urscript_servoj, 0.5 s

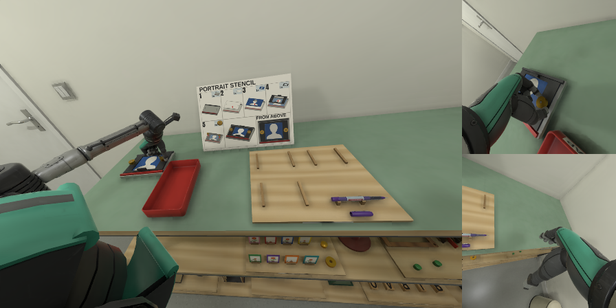R joints 95 52 -49 112 -113 102 -132, 532 -199 242, 0 0 -100, 100 0 0, 96, tips 15 -12 123, 21 106 124, 4 106 125, -13 107 122, -28 104 102. L joints 113 106 -102 98 50 -87 88, 348 690 40, 0 0 -100, 8 -100 0, 15, tips 18 -25 124, 15 -65 125, 6 -45 69, -10 -42 61, -22 -41 56. Torso joints 170. Base. Head 41 26. Camera 167 60 408, 56 59 -58, 64 -76 -14
servoj([1.6504, 0.9046, -0.8595, 1.9566, -1.9802, 1.7737, -2.3010]) # right
rq_move(0) # right
set_thumb([0.015, -0.012, 0.123]) # right
set_index([0.021, 0.106, 0.124]) # right
set_middle([0.004, 0.106, 0.125]) # right
set_ring([-0.013, 0.107, 0.122]) # right
set_little([-0.028, 0.104, 0.102]) # right
servoj([1.9755, 1.8504, -1.7807, 1.7054, 0.8680, -1.5182, 1.5401]) # left
rq_move(216) # left
set_thumb([0.018, -0.025, 0.124]) # left
set_index([0.015, -0.065, 0.125]) # left
set_middle([0.006, -0.045, 0.069]) # left
set_ring([-0.010, -0.042, 0.061]) # left
set_little([-0.022, -0.041, 0.056]) # left
set_torso([0.170])
set_base([0.000, 0.000, 0.0000])
set_head([0.7151, 0.4604])

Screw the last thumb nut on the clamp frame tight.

rq_move(255) # left
set_thumb([0.014, -0.041, 0.121]) # left
set_index([0.019, -0.050, 0.121]) # left
set_ring([-0.010, -0.042, 0.060]) # left
set_little([-0.022, -0.041, 0.055]) # left
set_base([0.000, 0.000, -0.0002])
set_head([0.7131, 0.4596])
